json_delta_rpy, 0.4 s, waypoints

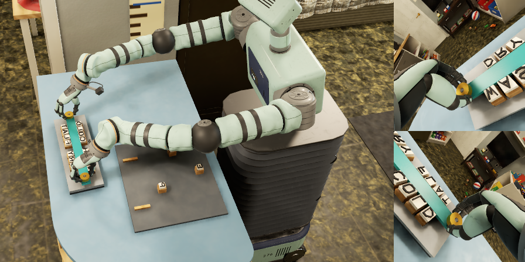R 755 -147 55, 0 1 -100, 98 22 0, 22, tips 13 23 104, 20 57 106, 5 58 106. L 741 141 55, 0 0 -100, -98 -21 0, 22, tips 13 -21 104, 20 -55 105, 4 -56 105. Base. Camera 764 1156 1308, -25 -65 -72, -96 28 8

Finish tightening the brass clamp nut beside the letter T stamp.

{"right": {"position": {"x": -11.0, "y": -4.7, "z": 0.1}, "rotation": {"roll": -0.5, "pitch": 0.2, "yaw": -1.5}, "grip": 0.09, "thumb": {"thumb_x": 1.8, "thumb_y": 20.5, "thumb_z": -7.2}, "index": {"index_x": -2.4, "index_y": -15.1, "index_z": -4.6}, "middle": {"middle_x": -0.7, "middle_y": -15.1, "middle_z": -6.1}}, "left": {"position": {"x": -0.3, "y": -3.7, "z": -0.1}, "rotation": {"roll": 0.0, "pitch": 0.1, "yaw": -1.6}, "grip": 0.09, "thumb": {"thumb_x": 2.5, "thumb_y": -23.2, "thumb_z": -7.9}, "index": {"index_x": -2.0, "index_y": 12.5, "index_z": -3.9}, "middle": {"middle_x": 0.3, "middle_y": 11.8, "middle_z": -4.8}}, "base": {"forward": -0.2, "left": 0.0, "turn_left": 0.0}}
